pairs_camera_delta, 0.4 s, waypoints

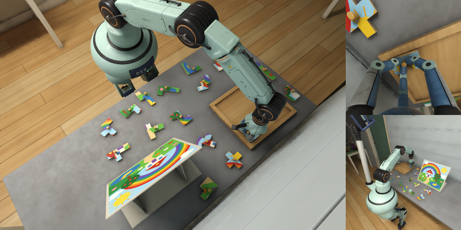R 322 76 938, 2 42 91, 28 -87 39, 7, tips 0 -11 146, 11 6 146, -10 6 146. Base. Camera 932, -2 -42 -91

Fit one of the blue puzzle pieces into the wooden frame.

position x=+1 y=+3 z=+5 rotation rx=+0.0 ry=-0.2 rz=-0.5 grip=-7 thumb thumb_x=+0 thumb_y=+4 thumb_z=-2 index index_x=-6 index_y=-4 index_z=-3 middle middle_x=+7 middle_y=-3 middle_z=-4 | base forward=+0 left=+0 turn_left=+0.0
